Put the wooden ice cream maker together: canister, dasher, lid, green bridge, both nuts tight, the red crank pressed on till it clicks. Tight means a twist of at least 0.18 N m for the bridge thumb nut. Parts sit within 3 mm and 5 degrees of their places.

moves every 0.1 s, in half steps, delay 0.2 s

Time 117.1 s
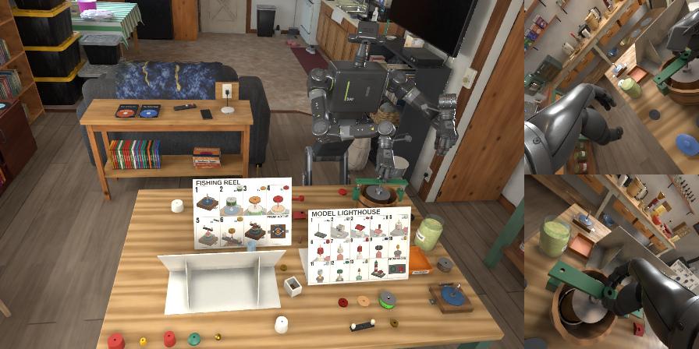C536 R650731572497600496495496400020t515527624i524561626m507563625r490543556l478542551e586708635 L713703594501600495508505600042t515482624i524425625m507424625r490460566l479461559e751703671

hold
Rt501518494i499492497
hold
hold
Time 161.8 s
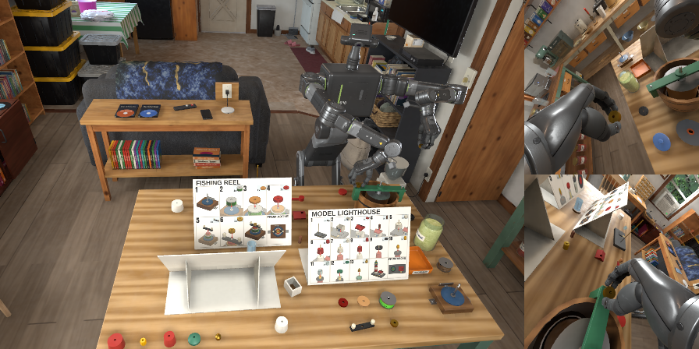C536 R623739571498600499400498498024t514526625i524563625m507566626r490543556l478542551e584675609 L697703603501600498481502598019t515472624i523437625m506438625r490457556l478458551e752666671

R497504501500374500500r500498506l501498505
R498504499503374499500t501499500i500503500r500498504l500498504
R498504499503376499500t501501500r500498506l501498506e419464507
R499502497501376498500r500499505
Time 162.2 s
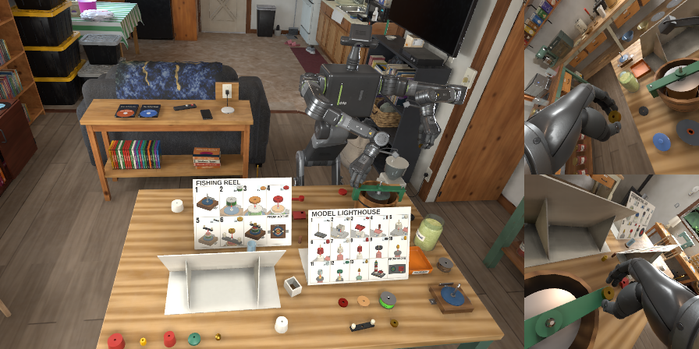C536 R623739571499600498434498425034t514521624i524570625m507571626r490542559l478540554e568668607 L697703603501600498481502598019t515472624i523437625m506438625r490457556l478458551e752666671

R498504499501376498500r500499505l501500504e414470518
R497504498500376500500r500500502l500500502
R498504496500386500500r500500501
R498504496501398498500e459474517
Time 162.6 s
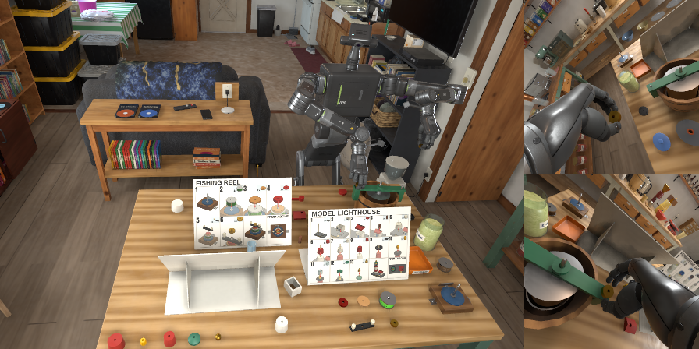C536 R623739571500600498510498401033t515523624i524570625m507571626r490540565l479539559e548663609 L697703603501600498481502598019t515472624i523437625m506438625r490457556l478458551e752666672

R499504495503410499500
R500502493501426498500
R500502488501440498500
R497502489501444498500e498508499
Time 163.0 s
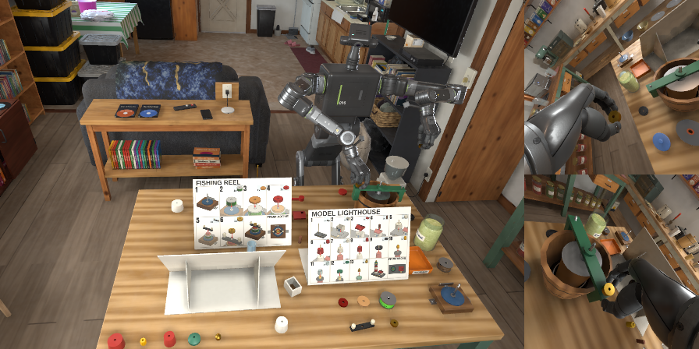C536 R623739572500600498569499428033t515523624i524570625m507571626r490540566l479539560e537659613 L697703603501600498481502598019t515472624i523437625m506438625r490457556l478458551e752666672

R496502491502444501500e487544499
R497504493502444501500e485570498
R497504493500440500500e497576498
R500502493500428500500e515582495
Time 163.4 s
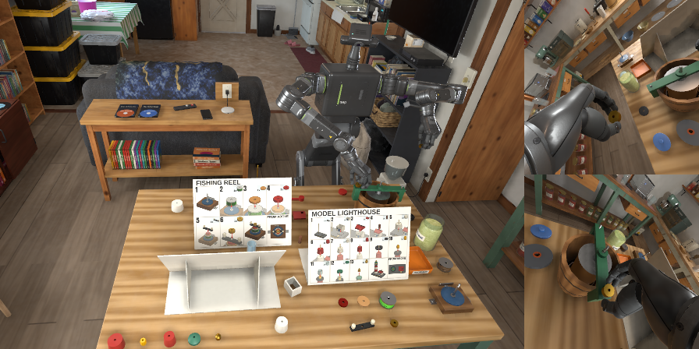C536 R623739571501600499590499457033t515523624i524570625m507571626r490540566l479539560e535662614 L698703603501600498481502598019t515472624i523437625m506438625r490457556l478458551e752666672

R500502493500416500500e535582493
R499506495500402500500
R499502495500390500500
R500502493500380500500
